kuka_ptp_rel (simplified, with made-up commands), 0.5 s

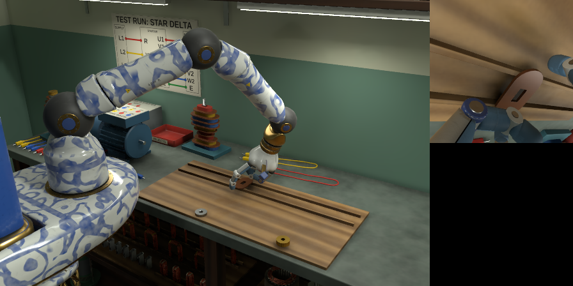R joints 38 62 8 78 15 55 -135, 518 -200 23, -1 41 -91, -1 91 41, 84, tips 0 27 99, 54 31 146, -53 31 147. Torso joints 587. Base. Camera -528 -857 693, 73 55 -39, 59 -81 -3

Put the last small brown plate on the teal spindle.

PTP_REL {A1 0.03, A2 1.14, A3 0.04, A4 -0.72, A5 -0.10, A6 -0.38, A7 -0.15}
GRIP(81.7)
SET_index({index_x -5.4, index_y -3.2, index_z 0.0})
SET_middle({middle_x 4.2, middle_y -2.6, middle_z 0.0})
